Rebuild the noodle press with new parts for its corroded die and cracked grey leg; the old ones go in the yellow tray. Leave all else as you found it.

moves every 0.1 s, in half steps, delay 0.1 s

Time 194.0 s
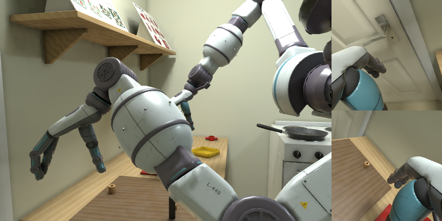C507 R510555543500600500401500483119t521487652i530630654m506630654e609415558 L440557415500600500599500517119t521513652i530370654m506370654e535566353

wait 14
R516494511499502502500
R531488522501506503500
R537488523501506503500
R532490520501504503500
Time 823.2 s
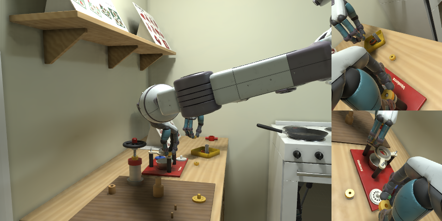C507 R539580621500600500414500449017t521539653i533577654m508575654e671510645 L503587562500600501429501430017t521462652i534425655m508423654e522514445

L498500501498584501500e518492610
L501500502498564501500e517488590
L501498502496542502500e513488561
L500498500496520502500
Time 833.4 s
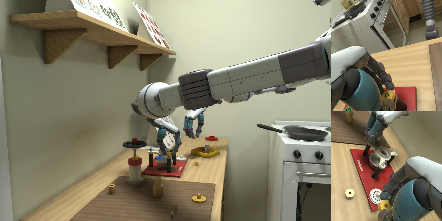C507 R539580621500600500414500449017t521538653i533577654m509575654e671510645 L503587562500600500404500473018t521463653i534424655m509425654e526511464

Li500499500
Lt500501500m500499500
Lt500503500i500497500m500497500
Lt500506500i499493500m500493500
Lt500504500i499493499m501492500
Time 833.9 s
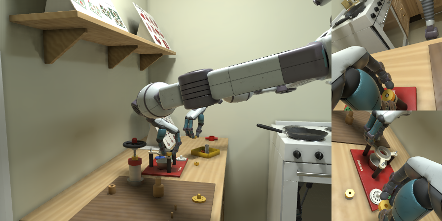C507 R539580621500600500414500449017t521538653i533577654m509575654e671510645 L503587562500600500404500473026t521467653i534420655m508420654e526511464

Lm501496500
L500500500500496500500i500499500
L500502500500476500500
L499502498500452500500e484502438
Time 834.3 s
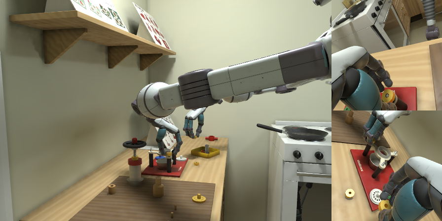C507 R539580621500600500414500449017t521538653i533577654m509575654e671510645 L503587562500600499406500466033t521469653i533416654m509416654e525511462

L498502496500430500500e480500407
L500498496501414502500e479496389
L503500496503410501500e482492390
L502496499504414500500e483468405
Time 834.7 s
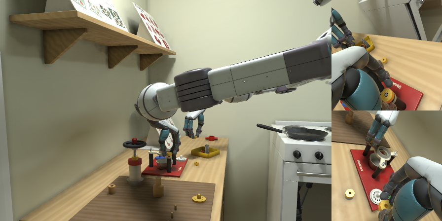C507 R539580621500600500414500449017t521538653i533577654m509575654e671510645 L503587562499600498439498420033t521469653i533416655m509416654e521510442

L502498499504422500500e486456429
L501496502504434500500e486434455
L501498502504440500500e486400485
L500500500503444501500e488382508
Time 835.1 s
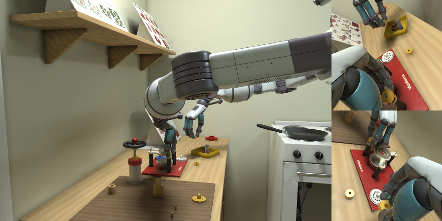C507 R539580621500600500414500449017t521538653i533577654m509575654e671510645 L504587562500600499486499401032t521469653i533416655m509416654e518495433

L499498498501452502500e495408512
L501500497500458500500e499440512
L501500497500460500500
L499496498501460502500
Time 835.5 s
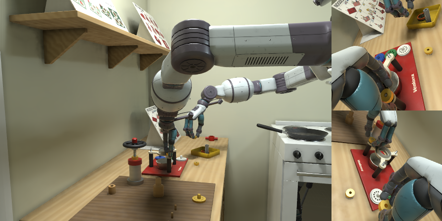C507 R539580621500600500414500449017t521538653i533577654m509575654e671510645 L504587562500600499519499402032t521469653i533416655m509416654e517479436

L502500499500454500500
L503502501500448500500
Rt502513496m499495498 L499500503501444502500
L498498501499438503500e501538506
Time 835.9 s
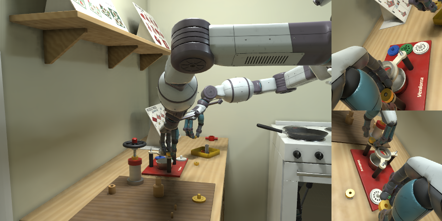C507 R539580621500600500414500449017t521538653i533577654m509575654e671510645 L504587562501600500553499415032t521469653i533416655m509416654e517484435

L500500500499422503500e503536528
L502500504499410503500e505536549
L502502504499404503500e508534568
L502502504498404501500e512532581
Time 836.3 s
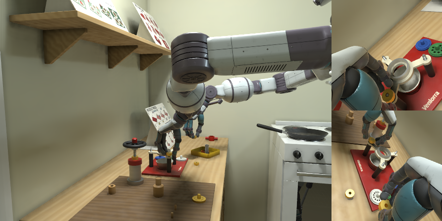C507 R539580621500600500414500449017t522539653i533577654m508575654e671510645 L504587562501600501592499462032t521469653i533416655m509416654e518491443

L499500503496404502500e518530588
L502500499496404500500e522534592
L503502501496404500500e527538592
L503504501496412500500e527538583
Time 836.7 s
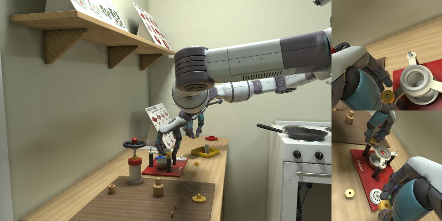C507 R539580621500600500414500449017t522539653i533577654m508575654e671510645 L503587562501600502595499531032t521469653i533416655m509416654e522498460

L503502501496434500500
L504502498496458500500
L502500499496480500500
hold
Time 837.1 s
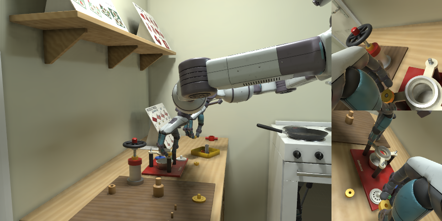C507 R539580621500600500414500449017t522539653i533577654m508575654e671510645 L503587562500600501579500561032t521469653i533416655m509416654e525503468

L502500499
hold
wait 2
Lt500499500i500502500m500502500
Rt500512497 Lt500496500i500505500m500504500
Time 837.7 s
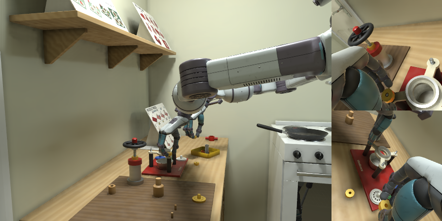C507 R539580621500600500414500449017t522539653i533577654m508575654e671510645 L504587562500600499579500561032t521469653i533416655m509417654e526503469

Lm500504500
Li500505500m500504500
Lt500497500i500505500m500504500
Li500505500m500504500
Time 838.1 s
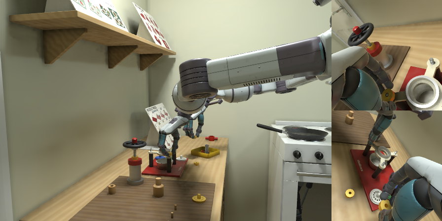C507 R539580621500600500414500449017t521538653i533577654m508575654e671510645 L504587562500600499579500561022t522464653i533422655m509422654e526503469

Lt500497501i500499500m500501501
Lt500497499i500502499m500501499
Lt501492498i499505498m499503498
Lt501490497i499507498m499505498
L500500500500508500500t500493498i499506498m500504498
L500500500500528500500i499506499m500504499
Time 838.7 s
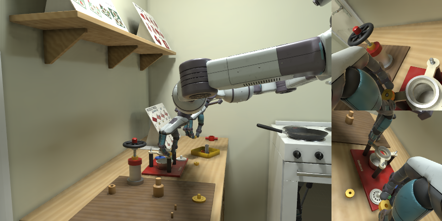C507 R539580621500600500414500449017t521538653i533577654m508575654e671510645 L504587562500600499579500561019t522463653i533423654m509423654e526503469

L500498500500550500500e484474461
L502498499502570499500t501492498e477464442
L502500499502582499500t501491498i500507498m500505498e477462429
L502500499502586499500t501489498e478468421
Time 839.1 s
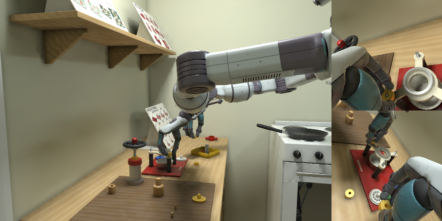C507 R539580621500600500414500449017t521538653i533577654m508575654e671510645 L504587562500600499597500524019t521463653i533423655m509423654e523498462

L500498500502586499500t501488497i499508498m500506498e481470420
L502500499501586497500e483474419
L502498499503588496500e487474421
L499500498503588496500e490474429
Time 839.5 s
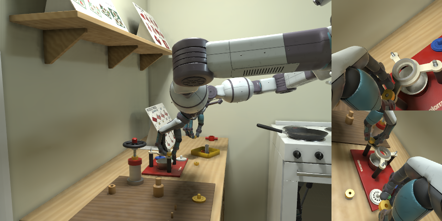C507 R539580621500600500414500449017t521538653i533577654m508575654e671510645 L504587562499600498589500454019t521463653i534424655m509423654e518490443

L499500498503586496500e493470443
L501500497503582496500e497464463
L502500499503576496500e500442491
L502500499503560496500e501438511
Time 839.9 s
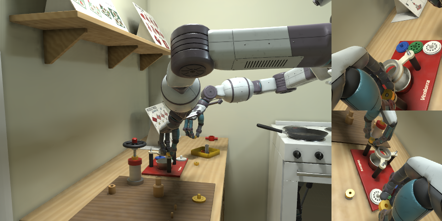C507 R539580621500600500414500449017t521538653i533577654m508575654e671510645 L503587562499600498553499415019t521462653i534423655m509423654e517485436

L499500498501546497500
L499500498501538497500
L500498500499536498500
L500500500499536498500e497546481
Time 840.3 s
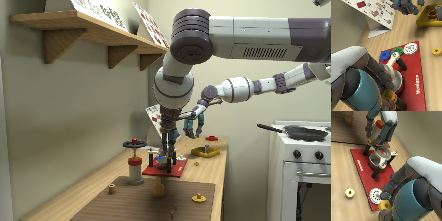C507 R539580621500600500414500449017t521538653i533577654m508575654e671510645 L503587562499600500521500402019t521462653i534424655m509423654e518474439

L500500500499540498500e497588463
L499500498501542497500e501604463
L499498498502542499500e506600477
L500498500500548500500e512604492
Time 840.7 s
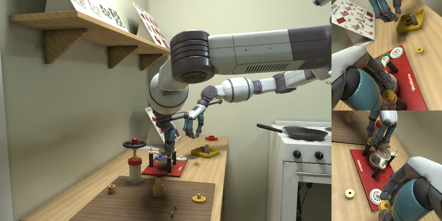C507 R539580621500600500414500449017t521538653i533577654m508575654e671510645 L503587562500600499492499400019t521463653i534424655m509424654e517489434

L500500500500560500500e518606513
L499500498500570500500e518580540
L499500498499578498500e514544567
L500500500497584499500e512520590
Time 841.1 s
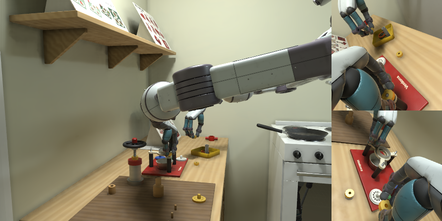C507 R539580621500600500414500449017t521538653i533577654m508575654e671510645 L503587562500600500442500419019t521462653i534423655m509423654e521511440

L500500500498586501500e515506605
L498498501498584501500e520496609
L500498500498566501500e518492592
L500500500496544502500e513490565
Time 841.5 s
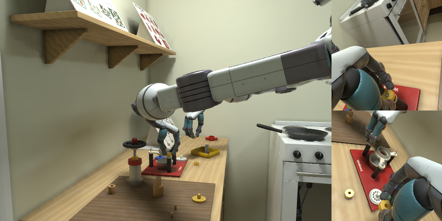C507 R539580621500600500414500449017t521538653i533577654m508575654e671510645 L503587562501600501407501463019t521463653i534424655m509424654e525512459

L500498500496522502500
Lt502490497i499507497m500504498
Lt502491498i499506498m500503499
Lt502490498
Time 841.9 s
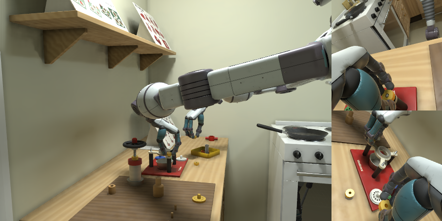C507 R539580621500600500414500449017t521538653i533577654m508575654e671510645 L503587562501600500404501473019t522463653i534424655m509424654e526511464

Lt502488497i498507498m500505498
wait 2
Lt501492498i499506498m499503498
Lt501494499i500505499m500502499
Lt500498500i500502500m500501500
Lt501500500i500499500m501500500
Lt500501500
Li499499500m500499500
Lt500501500i500499500m500499500
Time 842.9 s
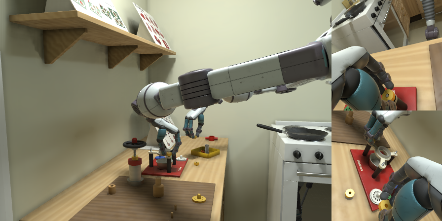C507 R539580621500600500414500449017t521538653i533577654m508575654e671510645 L503587562500600500404500472023t522465653i533422655m510422655e526511464

Lt500503500i500497500m500497500
Lt500505500i500494500m500493500
Lt500504500
Lt500501500i500497499
L500500500500498500500t500499500m499500500
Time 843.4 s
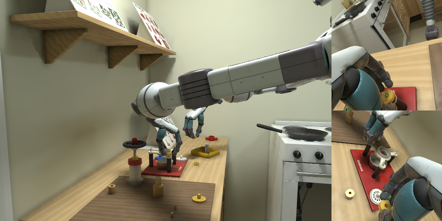C507 R539580621500600500414500449017t521538653i533577654m508575654e671510645 L503587562500600500404500472033t521469653i533416655m510415655e526511464

L500500500500478500500
L500500500500452500500
L498502496500428500500e480504407
L498500496501414502500e478496392
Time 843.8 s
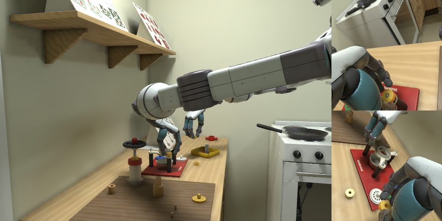C507 R539580621500600500414500449017t521538653i533577654m508575654e671510645 L503588562500600498417499444032t522468653i533416654m509416654e523511453

L498498496503410501500e483490392
L502498499504414500500e483470405
L502498499504422500500e485456427
L503498501504434500500e487436453
